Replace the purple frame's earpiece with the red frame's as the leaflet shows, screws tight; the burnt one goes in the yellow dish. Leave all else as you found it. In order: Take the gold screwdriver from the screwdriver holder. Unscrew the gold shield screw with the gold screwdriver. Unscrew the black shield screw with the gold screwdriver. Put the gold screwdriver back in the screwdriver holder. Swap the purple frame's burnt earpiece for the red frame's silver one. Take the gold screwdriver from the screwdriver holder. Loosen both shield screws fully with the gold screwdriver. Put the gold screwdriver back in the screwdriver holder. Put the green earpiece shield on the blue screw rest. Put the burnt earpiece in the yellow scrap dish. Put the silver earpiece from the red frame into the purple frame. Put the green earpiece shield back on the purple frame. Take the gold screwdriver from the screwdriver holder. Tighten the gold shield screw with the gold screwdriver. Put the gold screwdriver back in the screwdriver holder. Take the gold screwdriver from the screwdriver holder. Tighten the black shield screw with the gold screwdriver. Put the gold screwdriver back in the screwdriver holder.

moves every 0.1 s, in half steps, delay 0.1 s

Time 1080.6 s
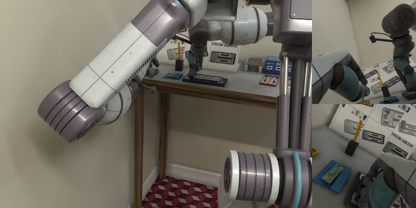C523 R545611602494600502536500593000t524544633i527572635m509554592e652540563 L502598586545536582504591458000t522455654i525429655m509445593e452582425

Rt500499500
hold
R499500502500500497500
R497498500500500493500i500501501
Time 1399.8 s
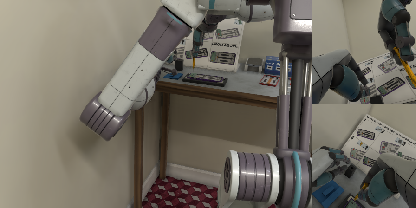C523 R546586608488599512506489599000t522546653i525567655m509556578e665515566 L524593630545536582504591458000t522455654i525429655m509445593e465603468

R498508499500514500500
R498508499500518497500
R497508500500520497500
R497508500500520500500
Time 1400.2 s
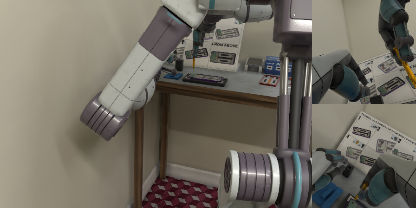C523 R546586608490599513516489598000t522546653i525567655m509556578e661516566 L524593630545536582504591458000t522455654i525429655m509445593e465603468

R500508500500522500500
R501506498498522499500
R498506499498520499500
R497506500500520497500
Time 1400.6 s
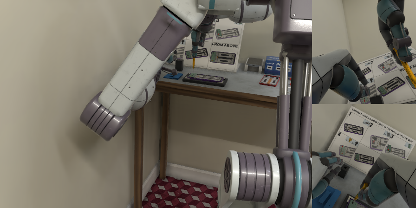C523 R546586608491599514531489594000t522546653i525567655m509556578e656518567 L524593630545536582504591458000t522455654i525429655m509445593e465603468

R497506498500520497500
R498508499500520500500
R500508500500522500500e471492504
R500506500500522497500e464474506
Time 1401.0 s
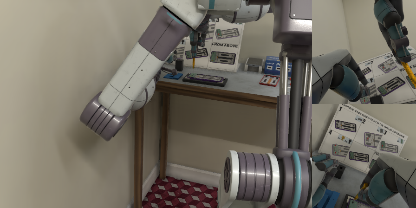C523 R546586608494599515545489589000t522546653i525567655m509556578e651520568 L524593630545536582504591458000t522455654i525429655m509445593e465603468

R498508499500520497500
R498506499498520499500
R500506500498522499500e474526499
R499508502500522500500
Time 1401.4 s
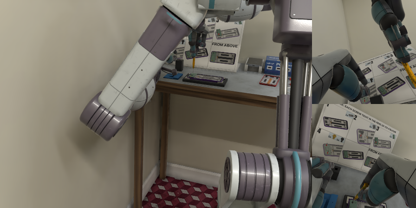C523 R546586608496599516558489581000t522546653i525567655m509556578e645517569 L524593630545536582504591458000t522455654i525429655m509445593e465603468

R497508500500520500500
R497506500500520497500
R498506499500520497500
R498506499500520500500
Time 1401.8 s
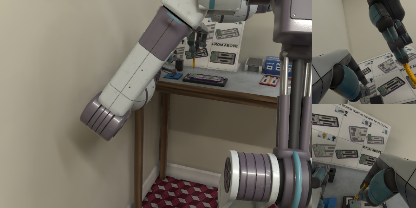C523 R546586608499599516570489571000t522546653i525567655m509556578e640521568 L524593630545536582504591458000t522455654i525429655m509445593e465603468

R498506499500520500500
R500506500498520499500
R499506502498518499500e476492500
R499506502500514500500e479482502
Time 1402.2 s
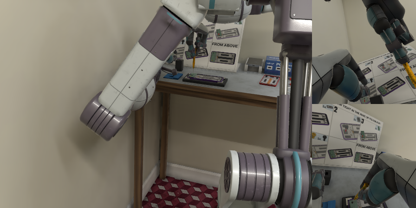C523 R546586608501599516579489560000t522546653i525567655m509556578e635524568 L524593630545536582504591458000t522455654i525429655m509445593e465603468

R500506500501510498500
hold
hold
R499506502e497494500
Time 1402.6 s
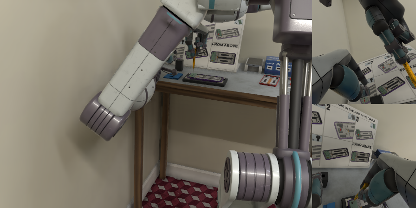C523 R546586608503599517584488554000t522546653i525567655m509556578e632521568 L524593630545536582504591458000t522455654i525429655m509445593e465603468

hold
hold
hold
R500506500497504500500
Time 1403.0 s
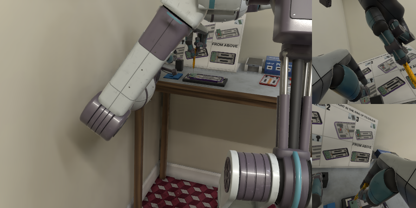C523 R546586608503599517584488554000t522546653i525567655m509556578e632520568 L524593630545536582504591458000t522455654i525429655m509445593e465603468

R500506500497508500500e490492500
R497506500500510500500e482480502
R497506500501514498500e477476501
R497506500498518499500e474478502
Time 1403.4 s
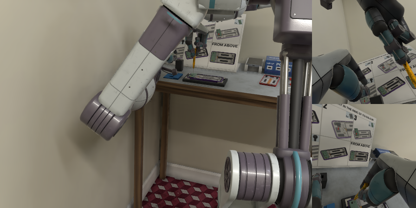C523 R546586608503599516586489549000t522546653i525567655m509556578e630518569 L524593630545536582504591458000t522455654i525429655m509445593e465603468

R499506502498520499500e474478502
R499506502500520500500e474480499
R499506502500520500500e475480497
R499508502497520500500e475482497
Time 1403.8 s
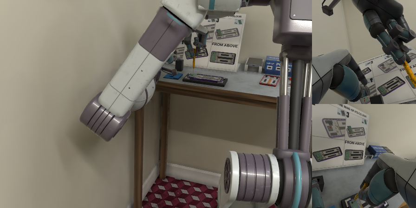C523 R546586608506599516592488537000t522546653i525567655m509556578e625513569 L524593630545536582504591458000t522455654i525429655m509445593e465603468

R497508500498520499500e474486499
R497508500498520499500e475486497
R497508500498520499500e476488496
R499506502500520500500e478488497
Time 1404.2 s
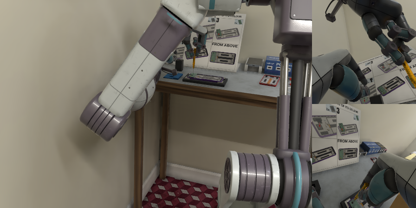C523 R545586607508599515597489523000t522546653i525567655m509556578e620509568 L524594630545536582504591458000t522455654i525429655m509445593e465603468

R500506500500520500500e480490498
R500506500497520500500e478490497
R499506502497520500500e479492495
R499508502500520500500e479494495
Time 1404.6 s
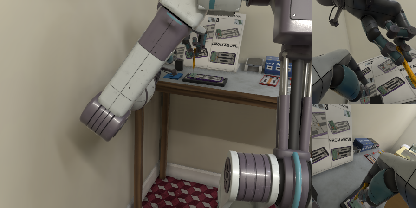C523 R545586607510599513599489508000t522546653i525567655m509556578e615506568 L524593630545536582504591458000t522455654i525429655m509445593e465603468

R499506502500520500500e478494497
R497506500498520499500e478494497
R497506500498520499500e479496495
R499506502500520500500e482498495
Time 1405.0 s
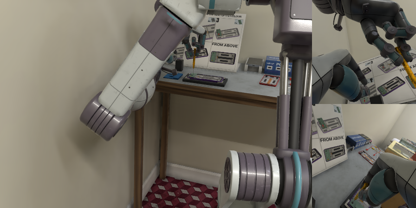C523 R545586608512599512599489493000t521546653i525567655m509556578e611504567 L524593630545536582504591458000t522455654i525429655m509445593e465604468

R499506502499520502500e482498495
R500508500497518500500
R499508502498516499500e485500497
R497506500500512500500
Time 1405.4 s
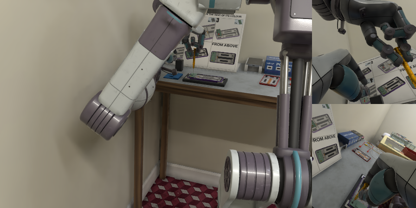C523 R545586608514599509597489479000t521546653i525567655m509556578e608503566 L524593630545536582504591458000t522455654i525429655m509445593e465603468

R497506500500508500500
hold
hold
R500506500499502502500t505517494i503480492
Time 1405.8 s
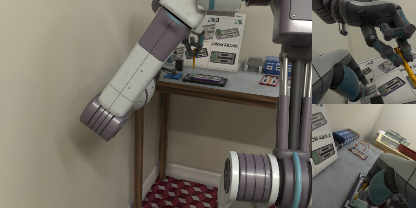C523 R545586608514599509596488473000t521546653i525567655m509556578e606503566 L524593630545536582504591458000t522455654i525429655m509445593e465604468

hold
R500508500500500500500
hold
R498506499
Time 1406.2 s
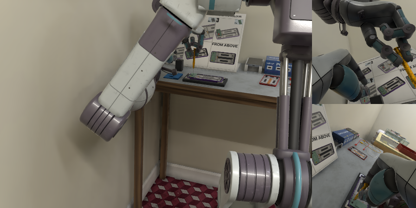C523 R545586608514599509595489472000t521546653i525567655m509556578e606503566 L524593630545536582504591458000t522455654i525429655m509445593e465604468

hold
R500504500
R500498500e497490498
R500496503497496500500
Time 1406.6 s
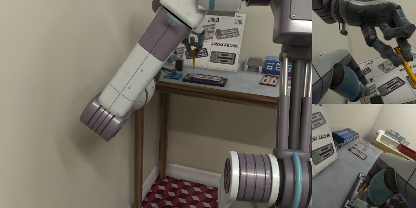C523 R545586607514599509595489472000t521546653i525567655m509556578e606503566 L524593630545536582504591458000t522455654i525429655m509445593e465604468

R502496504496488502500e510498502
R505500503495478504500t505512497i502487495e524510507
R504498505496468502500e531510507
R504498505497460500500t504513496e536512508
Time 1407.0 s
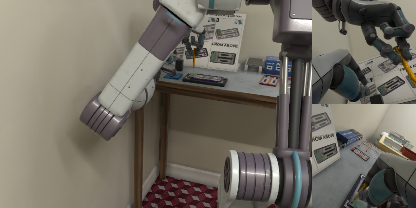C523 R545585608512599507598489481000t522545653i525567655m509556578e609503566 L524594630545536582504591458000t522455654i525429655m509445593e465603468

R502502501499450502500t503516495i502486495e545522509
R500498500500440500500t503518494i503484494e559526510
R501498498500432500500t503519493i503482492e569536509
R501502498502428501500e580548507
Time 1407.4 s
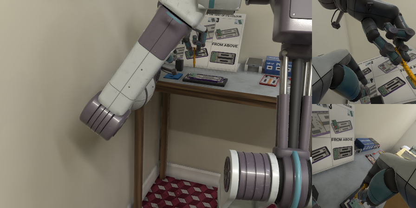C523 R545585609508599510596490524000t523545653i525567655m509556578e622509569 L524594630545536582504591458000t522455654i525429655m509445593e465603468

R502498501502426501500e585540504
R501502498502424501500e588534500
R501502498502424501500e590510500
R503500500502424504500
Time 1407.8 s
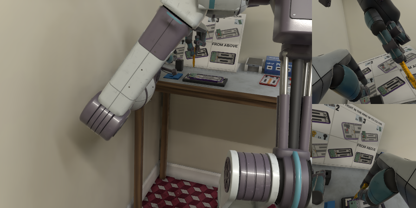C523 R545585609503599512574490567000t523546653i525567655m509556578e635515569 L524593630545536582504591458000t522455654i525429655m509445593e465603468

R504502498502424504500
R506500499502426504500
R504500498499426504500e604496484
R504500501498424506500
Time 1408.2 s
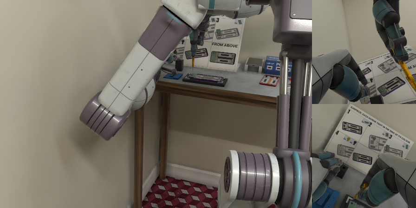C523 R546585609495599513527489596000t523546653i525567655m509556578e653509568 L524593630545536582504591458000t522455654i525429655m509445593e465603468

R506502502500424507500t502518494
R506498502500424507500
R506500502498424506500
R504500505498428506500
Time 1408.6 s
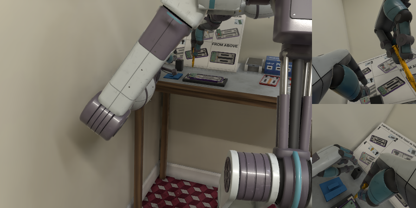C523 R546585609488599508472489595000t523546653i525567655m509556578e673507564 L524593630545536582504591458000t522455654i525429655m509445593e465603468

R501500506497436505500
R499500504497446505500
R499498504498456503500
R500498503498468503500
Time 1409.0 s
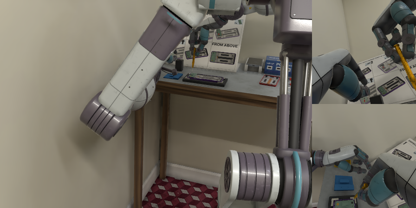C523 R546585609484599500431489572000t523546653i525567655m509556578e679499562 L524593630545536582504591458000t522455654i525429655m509445593e465603468

R500498503498476503500
hold
R500502503499500502500
R499504502500506500500e497500500
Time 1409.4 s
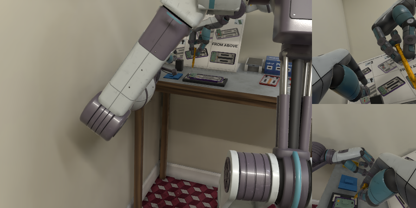C523 R546585609483599497419488558000t523546653i525567655m509556578e678493562 L524593630545536582504591458000t522455654i525429655m509445593e465603468

R500502500500508500500
R500500500500506500500
Rt501518494
hold
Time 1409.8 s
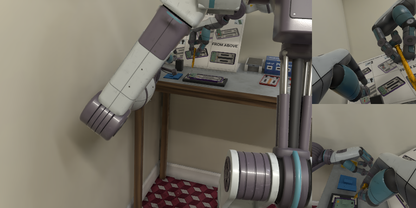C523 R546585609483599497422488562000t523546653i525567655m509556578e678494562 L524594630545536582504591458000t522455654i525429655m509445593e465603468

hold
L498500499
R500496500498502499500 L496500488
R500492500498504499500 L493500475
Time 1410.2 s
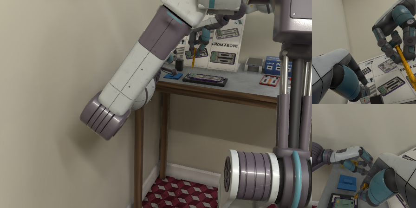C523 R546585609483599497422488562000t522546653i525567655m509556578e678494562 L524593630545536582504591458000t522455654i525429655m509445593e465603468

R498486499 L491500467
R498482499501504498500 L492500463
R499478502500504497500 L490498459
R497478505498504499500 L488498458
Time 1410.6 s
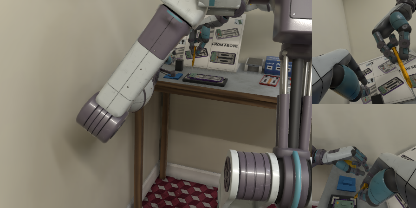C523 R546583609484599497424489564000t522546653i525567655m509556578e678492562 L522594623545536582504591458000t522455654i525429655m509445593e464602461

R494478513498504499500 L487500456
R491480520500504497500 L485500458
R487478530 L486500461
R484478537498504499500 L489500463
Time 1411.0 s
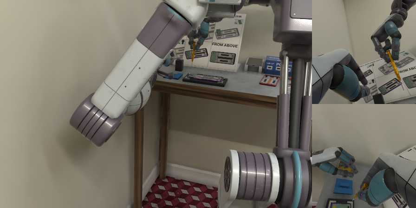C523 R545578612485599497426491566000t522546653i525567655m509556578e676489562 L519593614545536582504591458000t522455654i525429655m509445593e462599452

R482482543498504499500 L491502467
R480488547501504498500 L494502474
R478492553501504498500 L496500485
R477494554500504500500e458502512
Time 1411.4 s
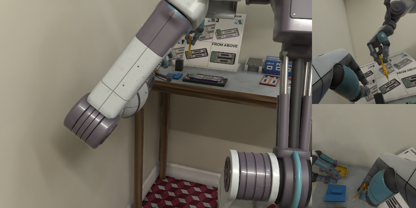C523 R541574620486599497427492568000t522546653i525567655m509556578e669487564 L517593607545536582504591458000t522455654i525429655m509445593e460597445

R478496553498504499500
R481498548501504498500
R485500543501504498500 L500500500
R486502537501504498500
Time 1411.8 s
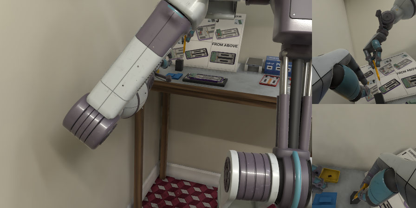C523 R536573632487599496429494570000t522546653i525567655m509556578e661489566 L517593606545536582504591458000t522455654i525429655m509445593e460597444

R487506530501504498500
R487508522501504498500
R491508516
R496508509500502500500
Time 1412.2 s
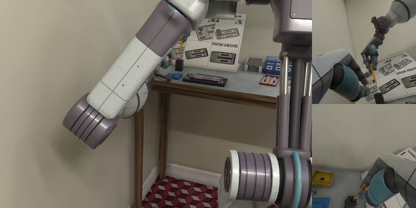C523 R534574638488599496431495572000t522546653i525567655m509556578e655491568 L517593606545536582504591458000t522455654i525429655m509445593e460596444

R499510504
R499508502
R500504500
hold
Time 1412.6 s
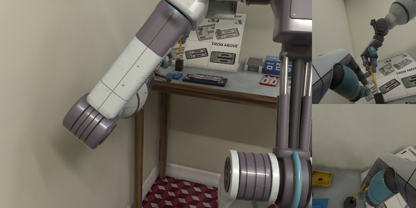C523 R533576640488599496432495573000t522546653i525567655m509556578e653493568 L517593606545536582504591458000t522455654i525429655m509445593e460596444

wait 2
R502502501
R502506501
R500508500
R500510500t501519493i503482493
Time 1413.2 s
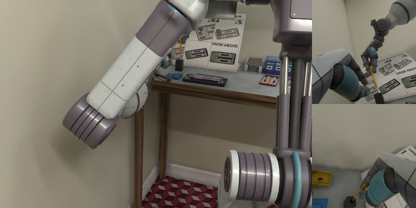C523 R533577640488599496432495573000t522546653i525567655m509556578e653493568 L517593606545536582504591458000t522455654i525429655m509445593e460596444

R500514500
R501518498
R498520499
R500520500
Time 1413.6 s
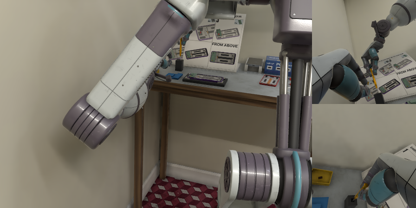C523 R533580640488599496432495573000t521546653i525568655m509556578e653495568 L517593606545536582504591458000t522455654i525429655m509445593e460596444

R500518500
R502514501
R502510501
R502508501t504515495i503484494
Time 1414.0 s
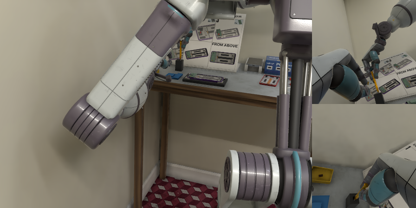C523 R533584640488599496432495573000t520546653i525568655m509556578e653497568 L517593606545536582504591458000t522455654i525429655m509445593e460596444

Rt504513496i503486495
R500506500t504515495i503484494
Rt504517494i503482493
Ri502481493
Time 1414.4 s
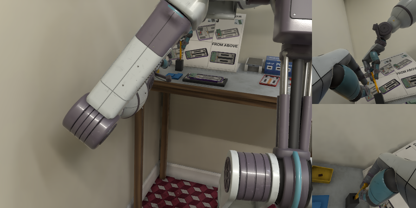C523 R533584640488599496432494573000t521547653i526568655m509556578e653498568 L517593606545536582504591458000t522455654i525429655m509445593e460596444

hold
R500504500
R498502499
R497500498
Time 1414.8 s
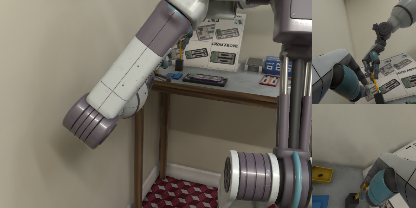C523 R533584640488599496432495573000t521547652i525568655m509556578e653498568 L517593606545536582504591458000t522455654i525429655m509445593e460596444

R497500498
R497500498t504515495i503484494
R497500498t504509497i502490496
R497502498t503507498i501492497
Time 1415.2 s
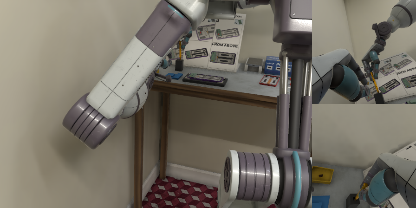C523 R532584639488599496432495573000t521546653i525568655m509556578e652497568 L517593606545536582504591458000t522455654i525429655m509445593e460596444

R498506499t503508498
R500508500
R500506500
hold
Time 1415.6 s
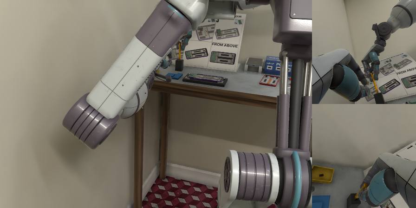C523 R532585639488599496432495573000t521545653i525568655m509556578e652498568 L517593606545536582504591458000t522455654i525429655m509445593e460596444

R500502500
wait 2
R499500502
hold
R499502502
